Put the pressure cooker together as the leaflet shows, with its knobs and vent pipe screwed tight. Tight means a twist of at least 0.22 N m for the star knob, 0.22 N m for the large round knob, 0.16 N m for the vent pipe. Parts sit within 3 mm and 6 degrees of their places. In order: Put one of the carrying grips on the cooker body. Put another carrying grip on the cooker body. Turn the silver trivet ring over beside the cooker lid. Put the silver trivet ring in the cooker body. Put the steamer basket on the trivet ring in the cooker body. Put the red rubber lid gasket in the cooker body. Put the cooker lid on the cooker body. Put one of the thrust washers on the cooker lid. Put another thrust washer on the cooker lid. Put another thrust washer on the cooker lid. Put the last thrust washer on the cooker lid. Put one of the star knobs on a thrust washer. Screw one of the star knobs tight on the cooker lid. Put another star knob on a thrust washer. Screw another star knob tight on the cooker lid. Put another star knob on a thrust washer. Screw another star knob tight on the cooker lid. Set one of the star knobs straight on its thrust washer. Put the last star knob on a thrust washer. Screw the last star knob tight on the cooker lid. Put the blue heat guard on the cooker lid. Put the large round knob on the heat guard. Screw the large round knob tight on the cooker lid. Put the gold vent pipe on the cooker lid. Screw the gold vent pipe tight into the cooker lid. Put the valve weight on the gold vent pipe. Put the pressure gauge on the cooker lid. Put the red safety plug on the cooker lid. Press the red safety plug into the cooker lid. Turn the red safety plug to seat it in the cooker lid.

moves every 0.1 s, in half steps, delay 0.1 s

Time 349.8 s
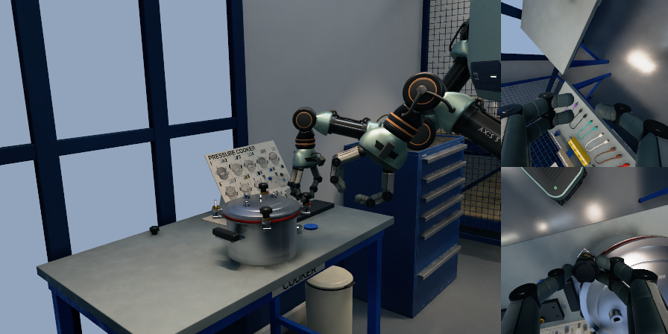C512 R539594581500600499412499452028t500477645i512523647m488521646e617548567 L546562459443581513579559483025t500522630i512480631m488480630e638551411

R502496496500622500500
R502498496500622500500
R500498496500620500500
R500496498500620502500
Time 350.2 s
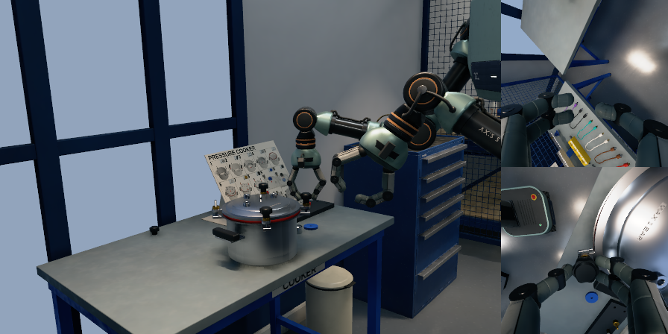C512 R540595580499600500407499536028t500477645i512523647m488521646e617548566 L546562459443581513579559483025t500522630i512480631m488480630e638551411

R500496498500620502500
R498496498500622500500
R498498498500618500500
R498498498500622500500
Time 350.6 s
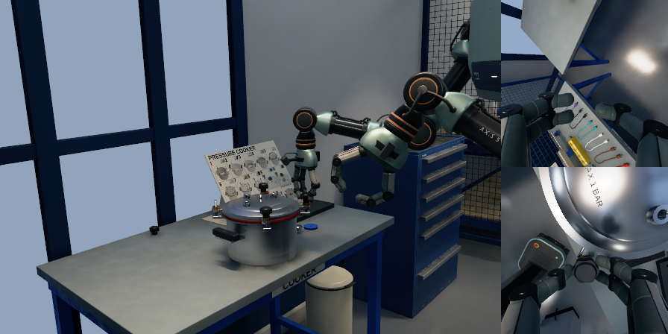C512 R540595579499600501467499594028t500477645i512523647m488521646e617547566 L546562458443581513579559483025t500522630i512480631m488480630e638551412

R498496500500622502500
R498496500500622502500
R498496502500618500500
R498496502500618500500
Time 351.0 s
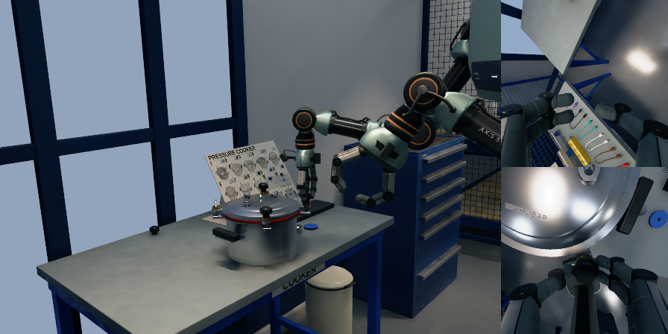C512 R539595578500600501552499586028t500477645i512523647m488522647e617547566 L546562458443581513579559483025t500522630i512480631m488480630e638551412

R498496504502622500500
R500498504502614500500
R500496504500574500500
R500496504500528502500
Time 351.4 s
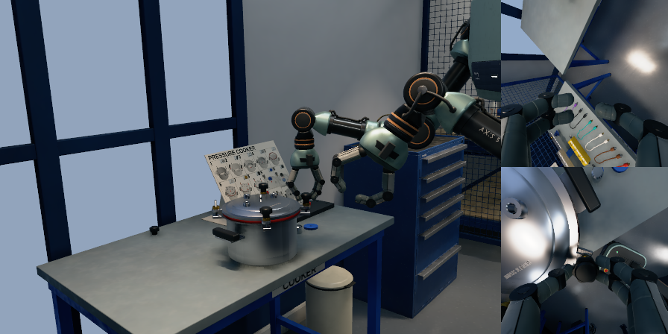C512 R538595578501600501598499518028t500477645i512523647m488522647e616547567 L546562458443581513579559483025t500522630i512480631m488480630e638551412

hold
hold
R502498502500498500500t500507498i500493498m500494498
R502498502500496500500t500502499i500498499m500498499
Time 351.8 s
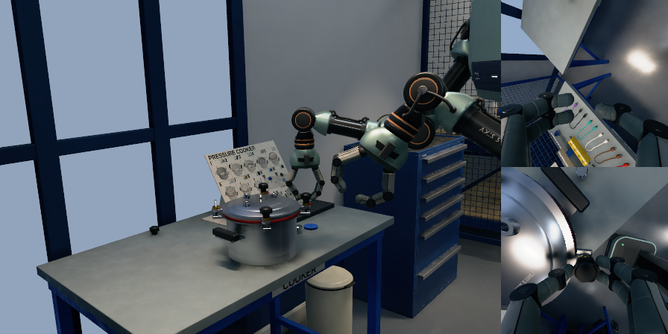C512 R538595578501600501600499506028t500477645i512523647m488522647e616547567 L546562458443581513579559483025t500522630i512480631m488480630e638551412

R502496502500494500500t500499500i500501500m500501500
R502496502500486500500t500498500i500502500m500502500
R502498500500450500500t500497500i500503500m500503500
R504498500500410500500t500496500i500504500m500504500
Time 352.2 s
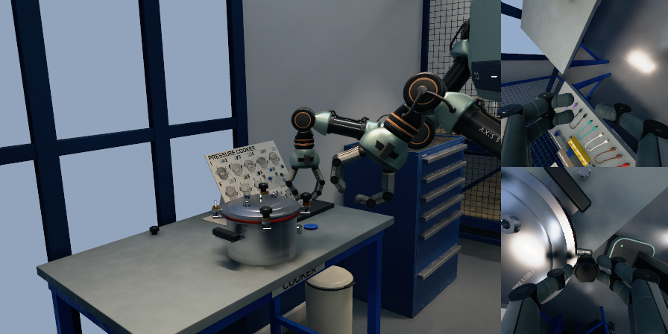C512 R538594578501600501599499511031t500476645i512525647m488524647e616547567 L546562458443581513579559483025t500522630i512480631m488480630e638551412

R504500498500388500500t500496500m500504500
R506500499500386500500t500497500i500502500
R504498498500386500500t500498500
R504498500500384500500
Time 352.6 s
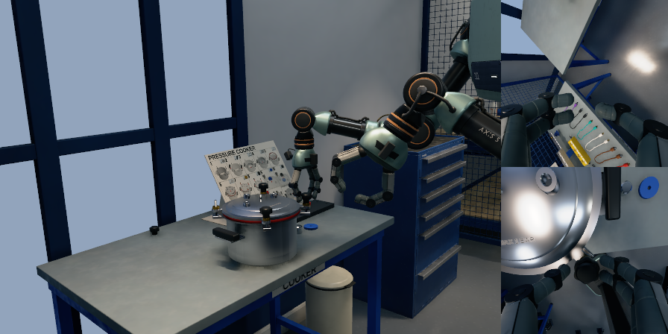C512 R539595578500600502568499574040t500472645i512529647m488528647e616547566 L546562458443581513579559483025t500522630i512480631m488480630e638551412

R504498500500384500500
R506498501500386500500
R506498501498386500500
R504498500498386500500
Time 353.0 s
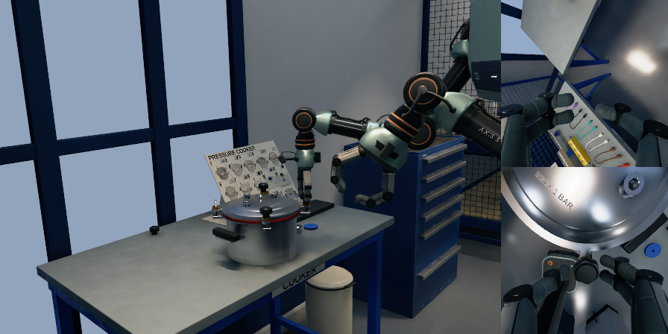C512 R540595578499600501490499599041t500471645i512529647m488529647e617547566 L546562458443581513579559483025t500522630i512480631m488480630e638551412

R504498502500386500500
R502498502500384500500
R502498502500386500500
R502498504500386500500
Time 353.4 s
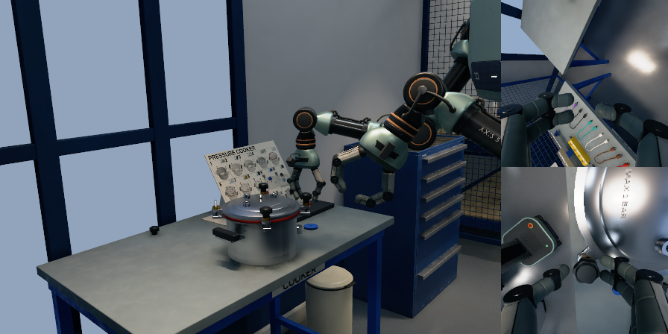C512 R540595579499600500420499560041t500471645i512529647m488529647e617548566 L546562458443581513579559483025t500522630i512480631m488480630e638551412

R504498504500388500500
R504498502500384500500
R502498502500384500500
R502498502500386500500
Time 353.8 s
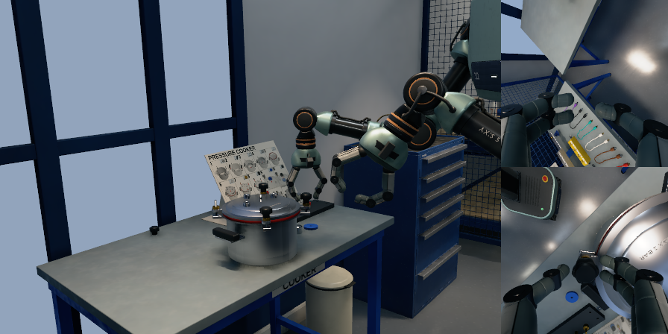C512 R540594580499600499402499480041t500471645i512529647m488529647e617548566 L546562458443581513579559483025t500522630i512480631m488480630e638551412

R502498504498384500500
R502498502498386500500
R500498502500384500500
R500498500500384500500
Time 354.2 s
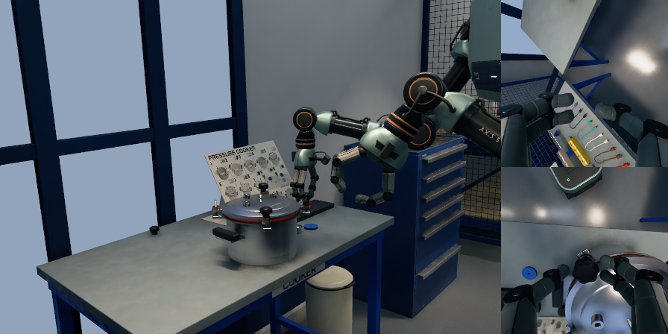C512 R539594581501600498448499415041t500471645i512529647m488529647e617548567 L546562458443581513579559483025t500522630i512480631m488480630e638551412

R502498500500386500500
R502498500500392500500
R502498502500432502500
R502498502500472502500
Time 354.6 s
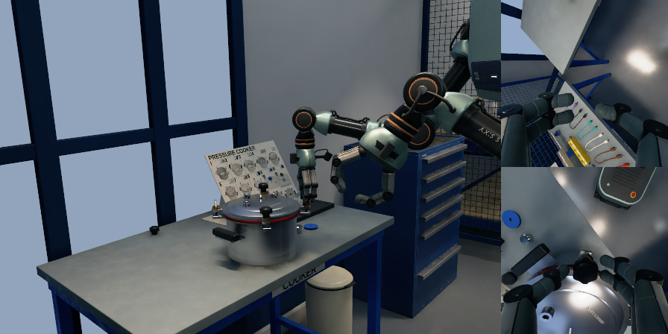C512 R538595580502600499526499403041t500471645i512529647m488529647e617547567 L546562458443581513579559483025t500522630i512480631m488480630e638551412

hold
hold
R502498500500502500500t500504500i500495500m500495500
R502498500500504500500t500505500i500494500
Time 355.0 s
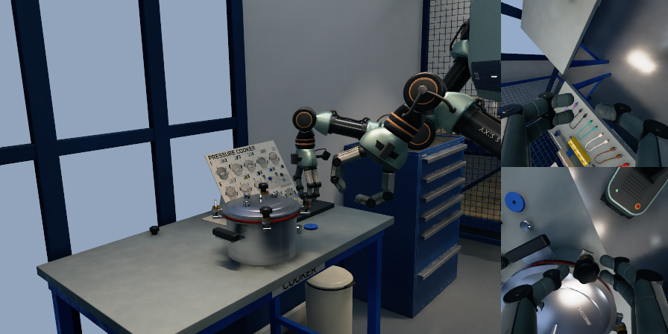C512 R538595580501600499538499407041t500471645i512529647m488529647e617548567 L546562458443581513579559483025t500522630i512480631m488480630e638551412

R502498500500506500500t500505500i500494500m500494500
R504498498500514500500t500505500i500494500m500494500
R504498500500548500500t500505500i500494500m500494500
R504498500500586500500t500501499i500498499m500499499
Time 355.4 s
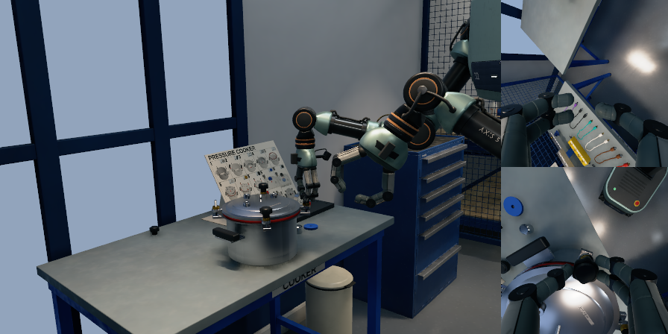C512 R538594580501600499529499404029t500476646i512522647m488522647e617548567 L546562458443581513579559483025t500522630i512480631m488480630e638551412

R504498500500604500500t500508497i500494498m500494498
R506498501500608500500t500515494i500489496m500488496
R504498500500608500500t500520493i500485495m500485495
R504498500500608500500t500519493
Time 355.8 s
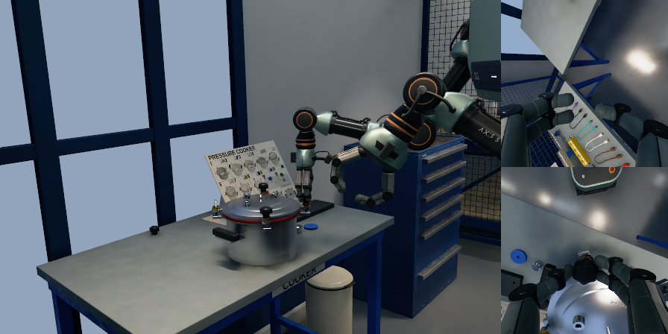C512 R539595581501600499457499410027t500477645i512521647m488522647e617548567 L546562458443581513579559483025t500522630i512480631m488480630e638551412

R504496498500610500500t500519493i500485495m500485495
R504496498500608500500
R504496498500612500500
R504496498500610500500
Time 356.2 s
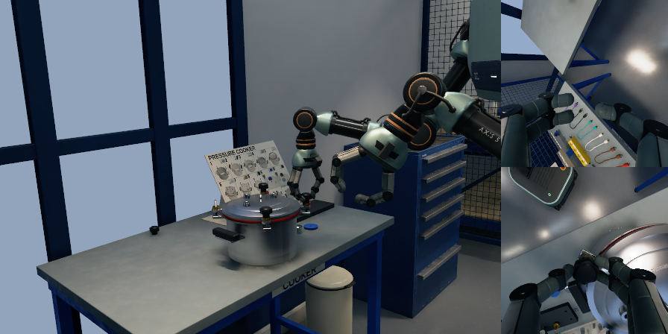C512 R540595580500600499405499467026t500478645i512521647m488521647e617548567 L546562458443581513579559483025t500522630i512480631m488480630e638551412

R504498498500608500500
R502498498500608500500
R502498498500610500500
R502498498500608500500
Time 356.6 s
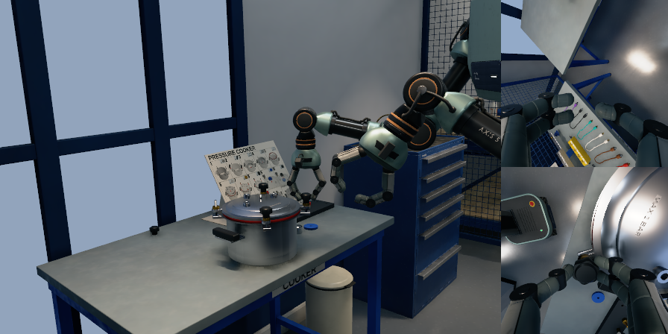C512 R540595579499600499411499545026t500478645i512521647m488522647e617548566 L546562458443581513579559483025t500522630i512480631m488480630e638551411

R502498498500608500500
R502496498500610500500
R500496498500610500500
R502498498500604500500
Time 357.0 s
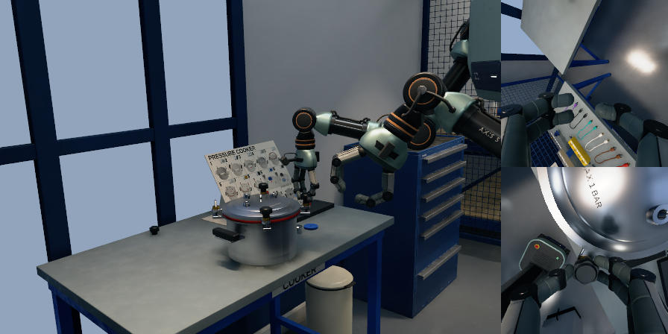C512 R540595578499600500468499595026t500478645i512521647m488522647e617548566 L546562458443581513579559483025t500522630i512480631m488480630e638551411

R502498498500566500500
hold
hold
hold
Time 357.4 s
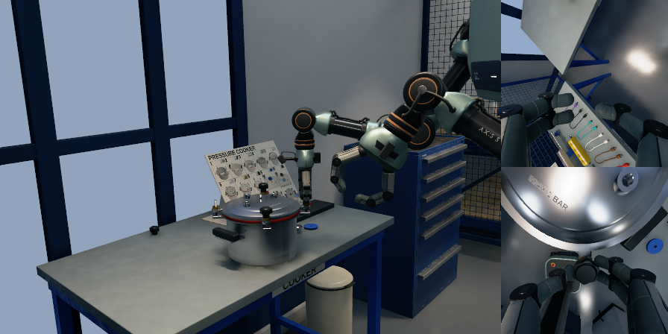C512 R539595578499600501507499600026t500478645i512521647m488522647e617547566 L546562459443581513579559483025t500522630i512480631m488480630e638551411

R502496498500506500500t500521491i500482493m500482493
R502496498500516500500t500522491m500481493
R502496498500536502500
R502496498500550502500
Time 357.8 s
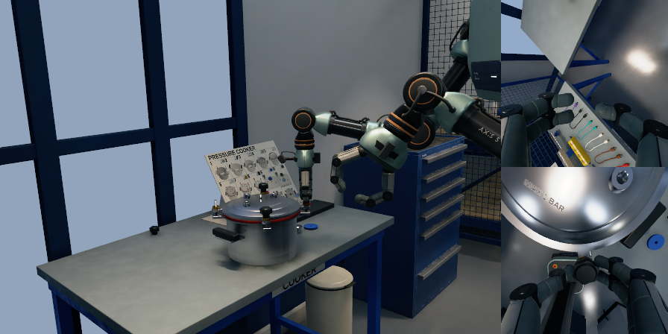C512 R539595578500600501516499599026t500478645i512521647m488521646e616547566 L546562459443581513579559483025t500522630i512480631m488480630e638551411

R502496498500536500500
R502496498500514500500
hold
hold
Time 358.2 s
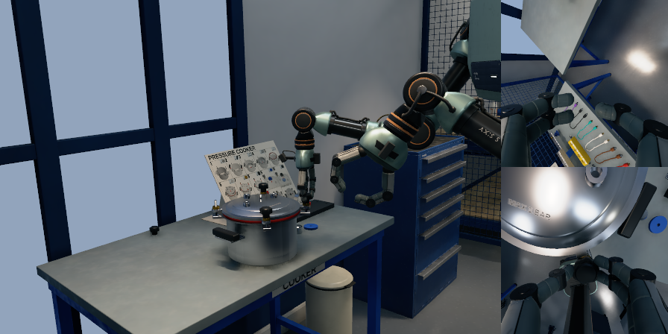C512 R539595578500600502536499593026t500478645i512521647m488521646e617547566 L546562459443581513579559483025t500522630i512480631m488480630e638551411

R502496498500528500500
R502496498500552500500
R502496498500542500500
Rt500520491i500483494m500483494
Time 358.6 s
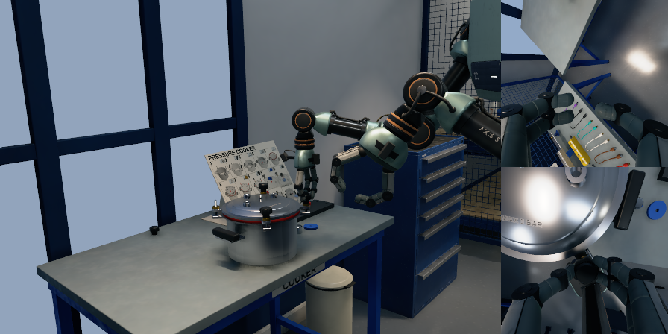C512 R539595578500600502556499583020t500481644i512519646m488519646e616547566 L546562459443581513579559483025t500522630i512480631m488480630e638551411

hold
hold
R502498500500530500500
R502498500500554502500
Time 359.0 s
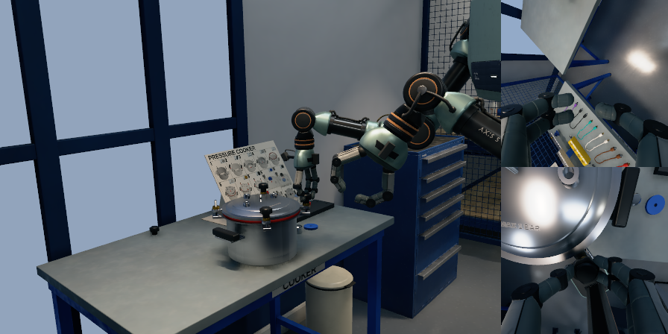C512 R539595578500600502560498580023t500480644i512520646m488521646e616547566 L546562458443581513579559483025t500522630i512480631m488480630e638551411

R502498500500544502500
hold
R502498498498504500500
hold
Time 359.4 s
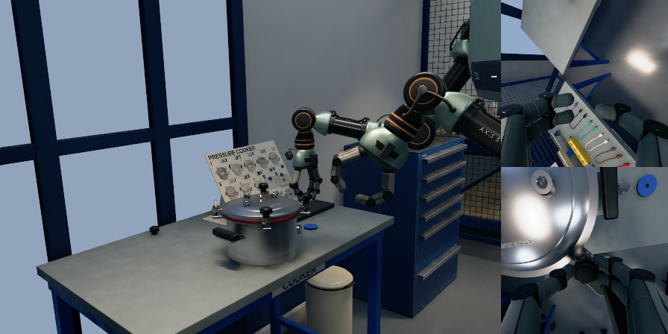C512 R538595578500600502577499563025t500479645i512521647m488521647e616547566 L546562458443581513579559483025t500522630i512480631m488480630e638551411

hold
R502498500500530500500
R504498500500554500500
R504498500500542500500m500480493
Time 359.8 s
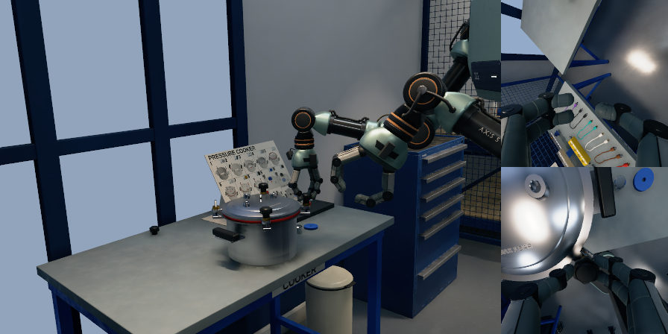C512 R538595578501600501585499553021t500481644i512519646m488520646e616547567 L546562458443581513579559483025t500522630i512480631m488480630e638551412

R504500500500518500500
Rt500520491
R502500502i500483493
hold
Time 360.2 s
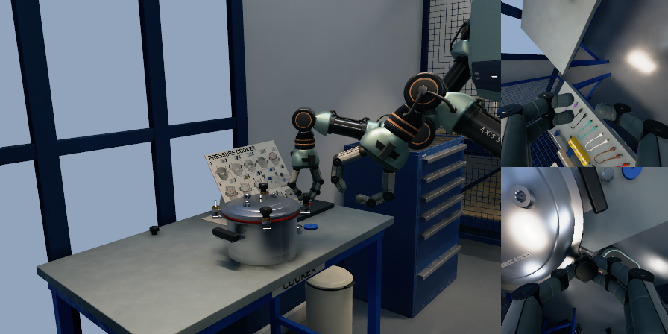C512 R538595578501600501591499542018t500482644i512519646m488515645e616547566 L546562458443581513579559483025t500522630i512480631m488480630e638551412

L502498502
hold
Ri500481493
hold
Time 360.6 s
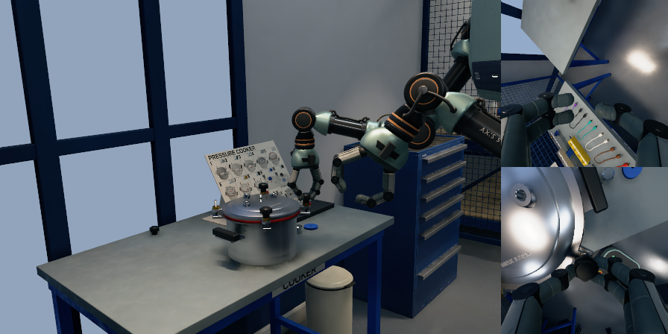C512 R538594578501600501591499541018t500482644i512520646m488515645e616547566 L546562458443581513579559483025t500522630i512480631m488480630e638551412

Rt500516494i500485495m500490497
R501500506t500503498i500496498m500501499
R501500506500496500500t500491501i500506500m500511501
R501500506500492500500t500488501i500508500m500513501
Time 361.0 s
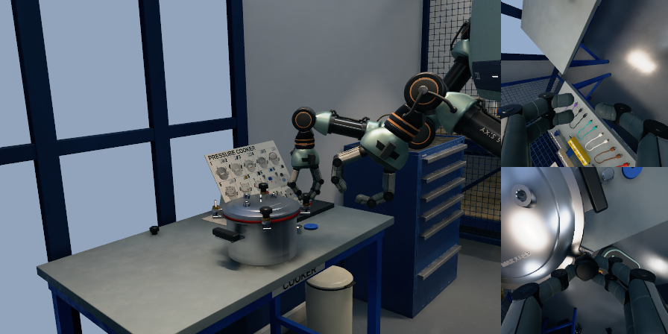C512 R538594578501600501591499541020t500481644i512521646m488517645e616547566 L546562458443581513579559483025t500522630i512480631m488480630e638551412

R502500504500462500500t500490502i500507500m500511501
R502500500500420500500t500495501m500505501
R504498498500392500500
R506498499500386500500
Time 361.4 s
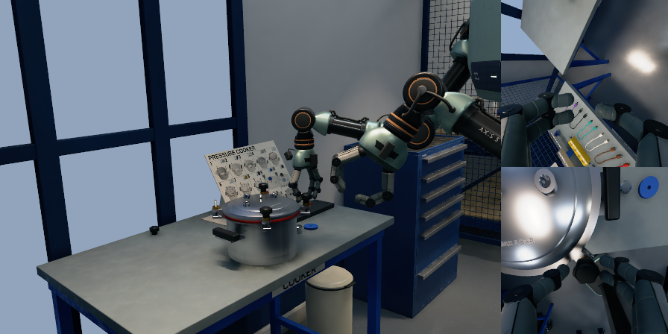C512 R538595578500600501568499573041t500471645i512529646m488529647e616547567 L546562459443581513579559483025t500522630i512480631m488480630e638551412

R506498499500388500500
R504498500500384500500
R502498502500386500500
R502498502500386500500i500499500
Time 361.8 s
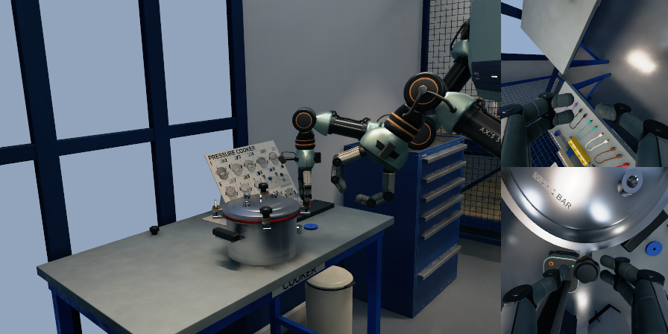C512 R540595578499600501492499600041t500470645i512529646m488529647e617547566 L546562458443581513579559483025t500522630i512480631m488480630e638551411

R504498502500388500500
R506498501500386500500
R506498501498418500500
R504500500498464500500
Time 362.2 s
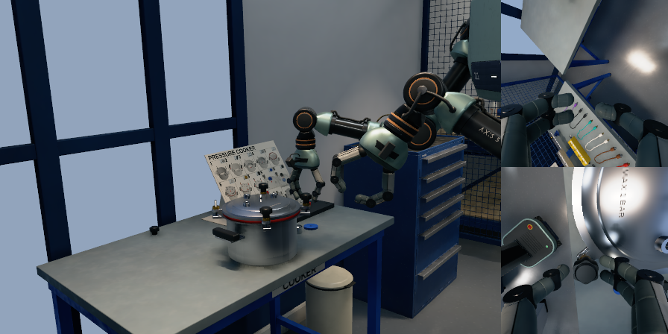C512 R540595579499600500423499563041t500470645i512528646m488529647e617548566 L546562458443581513579559483025t500522630i512480631m488480630e638551411

hold
R502498502
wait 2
R502498500t500505500i500496500m500494500
hold
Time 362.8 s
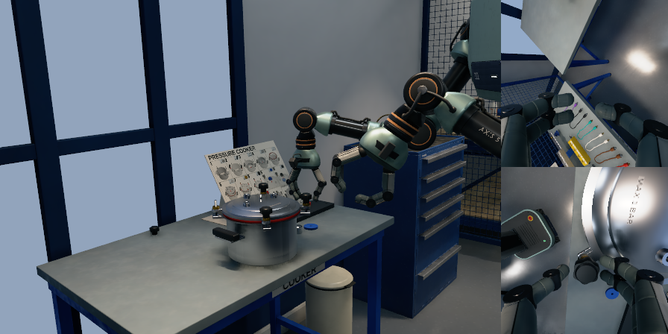C512 R540595579499600499418499557041t500470645i512528646m488529647e617548566 L546562458443581513579559483025t500522630i512480631m488480630e638551411

R502498500500502500500t500505500i500496500m500494500
R502498502500506500500t500505500i500496500m500494500
R502498502500512500500t500505500i500496500m500494499
R502498500500516500500t500505500i500496500m500494499
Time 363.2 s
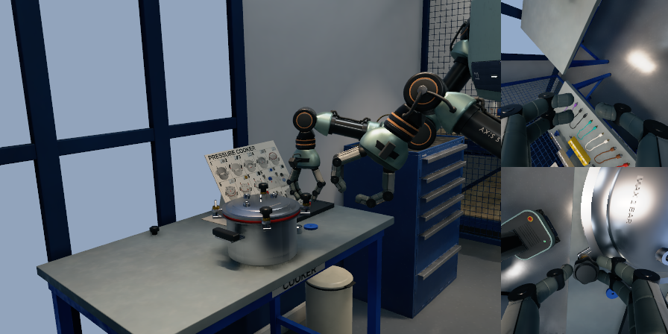C512 R540595579499600500419499559030t500476645i512524646m488523647e617548566 L546562458443581513579559483025t500522630i512480631m488480630e638551411

R502500500500512500500t500501500i500496500m500499500
Rt500499500i500495500
R502500500i500495500
Ri500495500
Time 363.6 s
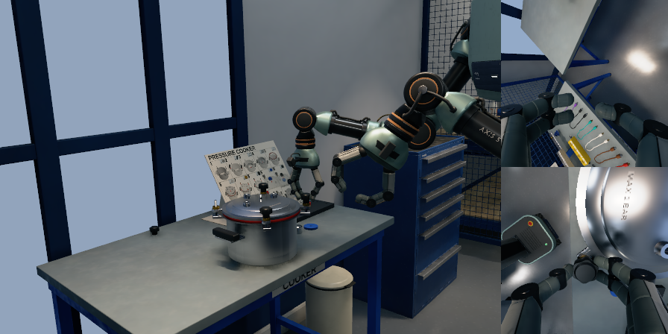C512 R540594579499600500424499565026t500478646i512520646m488522647e617547566 L546562458443581513579559483025t500522630i512480631m488480630e638551412

Ri500495500
Ri500495500
R506502503t500503499i500498499m500497499
R506504503t500507498i500496498m500494498
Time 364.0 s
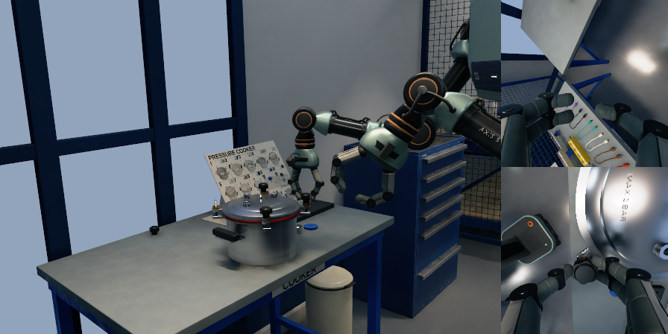C512 R540594579499600500424499565026t500476646i512517647m488522647e617547566 L546562458443581513579559483025t500522630i512480631m488480630e638551411

Rt500510497i500493497m500491497
Rt500510497i500491497m500492498
hold
hold
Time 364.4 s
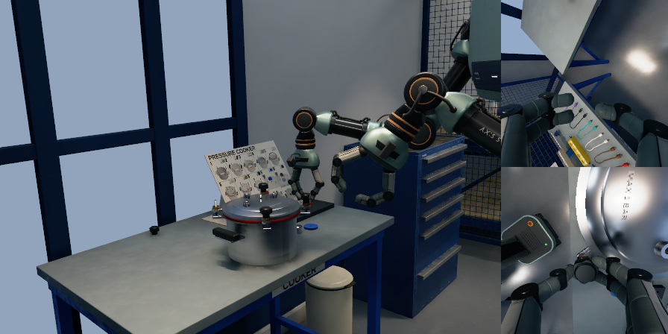C512 R540595579499600500424499565020t500480645i512518646m488518646e617548566 L546562458443581513579559483025t500522630i512480631m488480630e638551411

hold
hold
R504502500500508500500
R502504500500516502500t500514495i500487495m500489496
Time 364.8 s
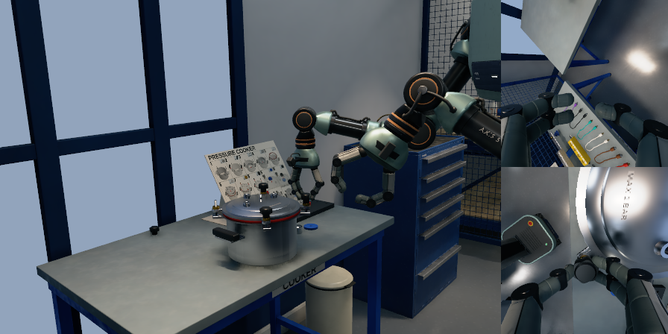C512 R540594579499600500424499565021t500480645i512518647m488518646e617547566 L546562458443581513579559483025t500522630i512480631m488480630e638551412

R502502500500532500500t500521491i500482493m500483494
R502502500500542500500i500481493
R502502500500532500500
Rt500521491
